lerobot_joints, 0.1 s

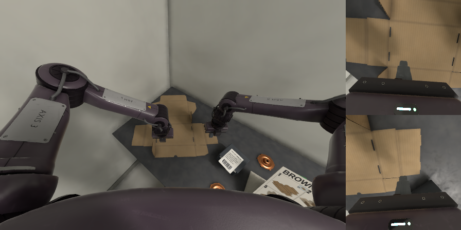R joints 88 47 -115 101 -64 -6 -39, 450 -229 83, 0 0 -100, 3 -100 0, 0. L joints 94 14 -127 102 -54 -17 -3, 444 54 69, 23 1 -97, 2 -100 -1, 0. Torso joints 857. Base. Head 0 53. Camera 131 0 710, 60 0 -80, 0 -100 0
{"right_j1.pos": 88.2, "right_j2.pos": 47.1, "right_j3.pos": -114.8, "right_j4.pos": 100.6, "right_j5.pos": -64.3, "right_j6.pos": -6.3, "right_j7.pos": -39.1, "right_grip.pos": 0, "left_j1.pos": 94.1, "left_j2.pos": 14.0, "left_j3.pos": -126.8, "left_j4.pos": 101.8, "left_j5.pos": -53.7, "left_j6.pos": -16.6, "left_j7.pos": -3.3, "left_grip.pos": 0, "t1.pos": 857.1, "forward.pos": 0.0, "left.pos": 0.0, "turn_left.pos": 0.0, "pan.pos": 0.0, "tilt.pos": 52.8}

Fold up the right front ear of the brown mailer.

{"right_j1.pos": 85.8, "right_j2.pos": 51.0, "right_j3.pos": -116.8, "right_j4.pos": 106.1, "right_j5.pos": -61.5, "right_j6.pos": -10.7, "right_j7.pos": -38.5, "right_grip.pos": 0, "left_j1.pos": 88.6, "left_j2.pos": 14.0, "left_j3.pos": -125.7, "left_j4.pos": 92.0, "left_j5.pos": -52.0, "left_j6.pos": -12.4, "left_j7.pos": -11.4, "left_grip.pos": 0, "t1.pos": 859.4, "forward.pos": 0.0, "left.pos": -0.2, "turn_left.pos": 0.0, "pan.pos": 0.0, "tilt.pos": 52.8}
